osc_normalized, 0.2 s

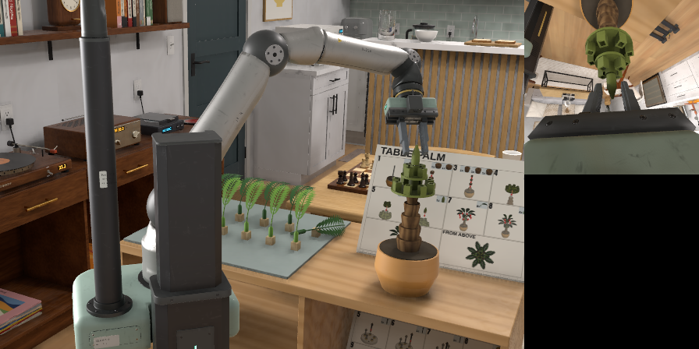R -14 -534 336, -62 16 -77, -24 -97 0, 32. Base. Camera -1272 202 686, 92 -28 -28, -28 -96 2

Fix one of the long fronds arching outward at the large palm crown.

[0.123, 0.020, 0.088, 0.000, 0.000, 0.000, 0.42, 0.000, 0.000, 0.000]
